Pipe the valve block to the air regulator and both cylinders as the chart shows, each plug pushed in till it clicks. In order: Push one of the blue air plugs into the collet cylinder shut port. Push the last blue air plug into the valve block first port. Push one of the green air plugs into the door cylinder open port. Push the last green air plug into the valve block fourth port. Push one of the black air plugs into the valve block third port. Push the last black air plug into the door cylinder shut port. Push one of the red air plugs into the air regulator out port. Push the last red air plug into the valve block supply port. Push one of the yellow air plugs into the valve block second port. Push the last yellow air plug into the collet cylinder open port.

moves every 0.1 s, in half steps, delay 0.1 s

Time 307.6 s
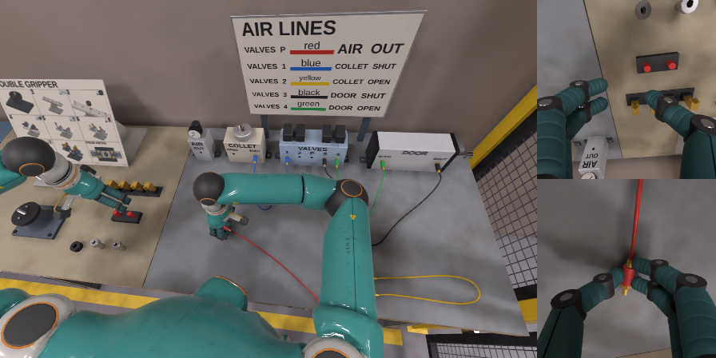C558 R453677320493600501462499408007t500489646i512514647m488512647e531628313 L385642326503599510404500530040t500529645i512472647m488472646e323590277

hold
hold
R501500502
hold
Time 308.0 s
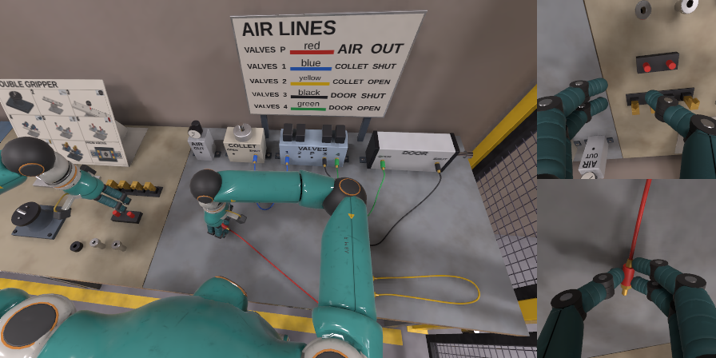C558 R452675321493600501462499408007t500489646i512514647m488512647e530627313 L385642326503599510404499530040t500529645i512472647m488472646e323590277

hold
hold
hold
hold
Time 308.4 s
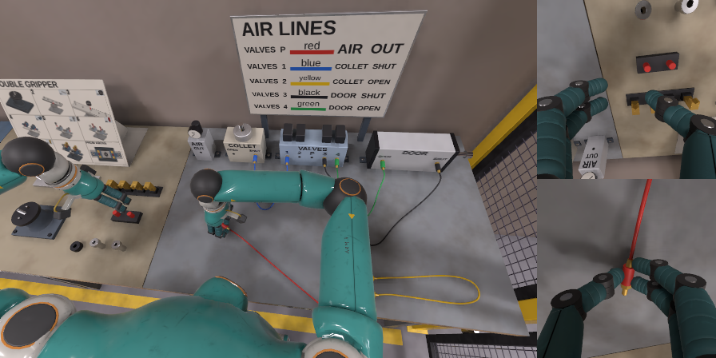C558 R452675321493600501462499408007t500489646i512514647m488512647e530627313 L386642326503599510404500530040t500529645i512472647m488472646e323590277

hold
hold
hold
R497500502500502500500m500493497
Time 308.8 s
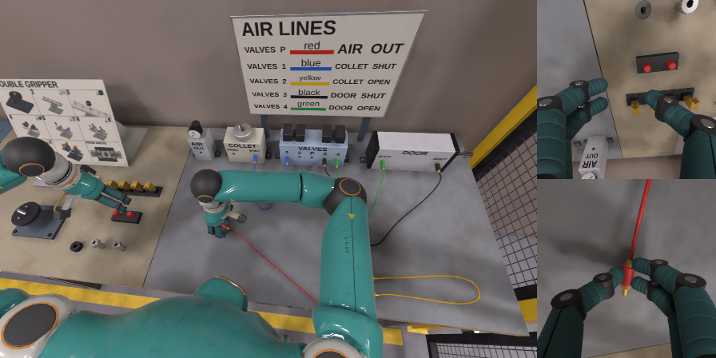C558 R452675321493600501462499408007t500489646i512514647m488512647e530627313 L386642326503599510404500530040t500529645i512472647m488472646e323590277

R491498505498504501500
R489496509499508503500
R488496511499510503500
R485494513499512503500
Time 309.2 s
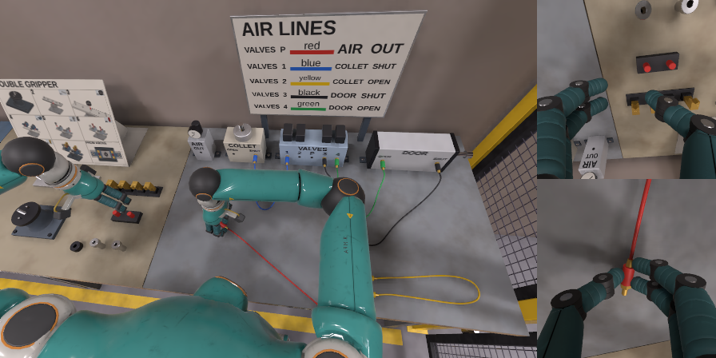C558 R451675322492600501459498409007t500489646i512514647m488511647e529626313 L386642326503599510404500530040t500529645i512472647m488472646e323590277

R481492515498514504500
R479492519498516504500
R478490522499518505500
R477490525499518505500
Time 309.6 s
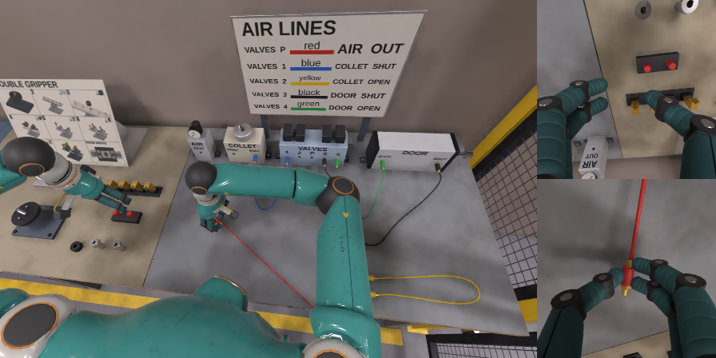C558 R447673325490600500450495414007t500489646i512514647m488511647e526626314 L386642326503599510404499530040t500529645i512472647m488472646e323590277

R478490526499520505500
R477492525499520505500
R477492525499518505500
R480494525499518505500
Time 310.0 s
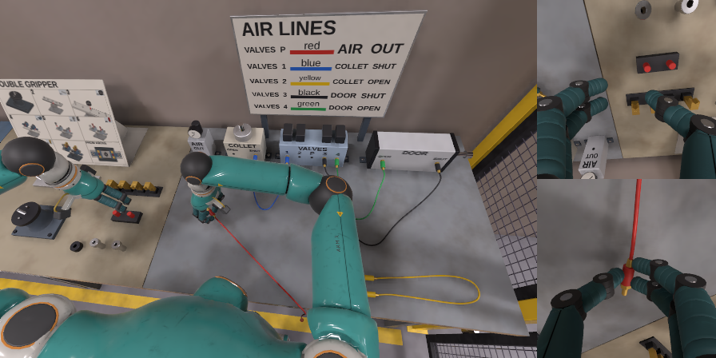C558 R442671331486599501437491423007t500489646i512514647m488511647e521625315 L386642326503599510404499530040t500529645i512472647m488472646e323590277

R483494526499520505500
R483496526497520506500
R481496527497518506500
R481496527499518505500
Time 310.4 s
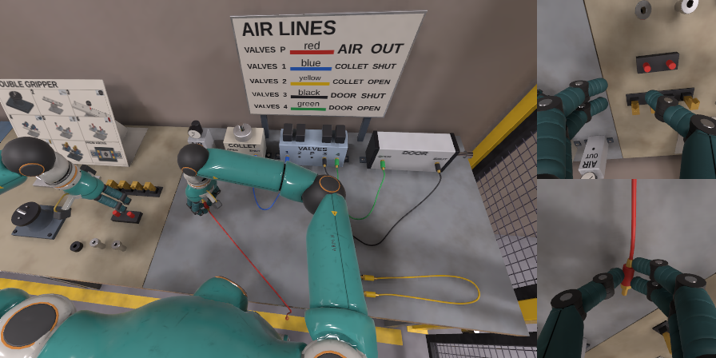C558 R438670336482598501428488432007t500489646i512514647m488511647e519625315 L386642326503599510404499530040t500529645i512472647m488472646e323590277

R481494527499520505500
R482494529499520505500
R483496530499518505500
R481496531499518505500
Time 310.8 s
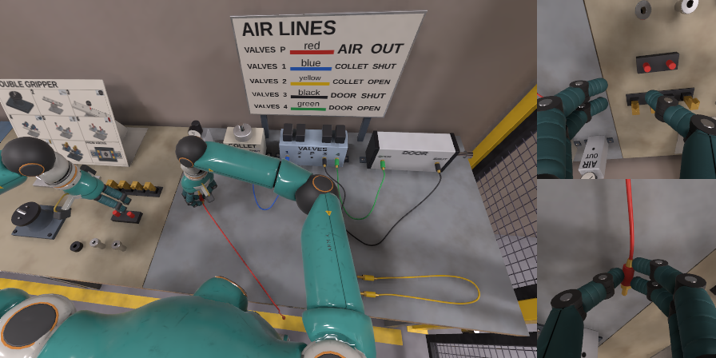C558 R433669343478598502419483444007t500489646i512514647m488511647e514625315 L386642326503599510404499530040t500529645i512472647m488472646e323590277

R484498532499520505500
R486498531499520505500
R486496531499518505500
R487496533499518505500
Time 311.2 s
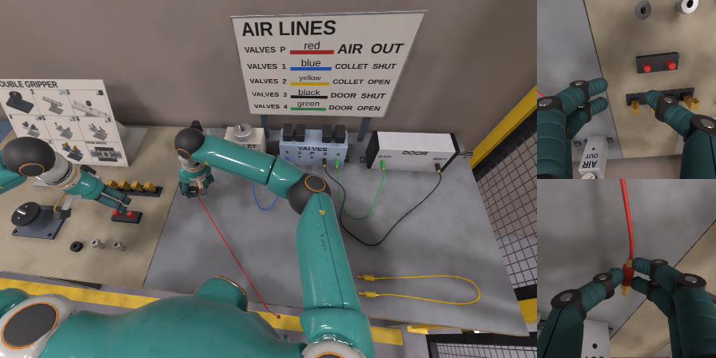C558 R430668349475597504413479455007t500489646i512514647m488511647e511624315 L386642326503599510404499530040t500529645i512472647m488472646e323590277

R487498533498520504500
R488498532499520505500
R491498533499518505500
R494498531499518505500
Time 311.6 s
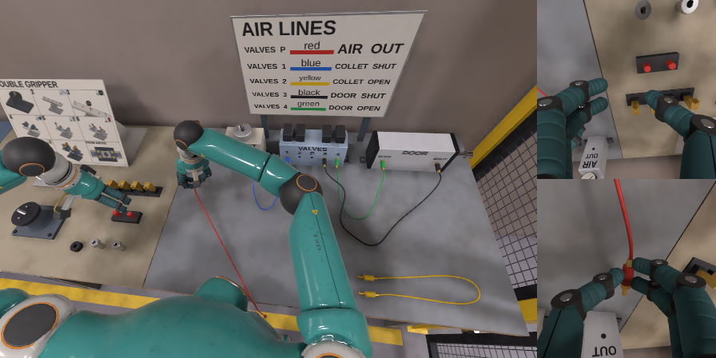C558 R427668356472596506408475469007t500489646i512514647m488511647e507623315 L385642326503599510404499530040t500529645i512472647m488472646e323590277

R497498532499520505500
R500500532499520505500
R500500532499518505500
R500500532499518505500
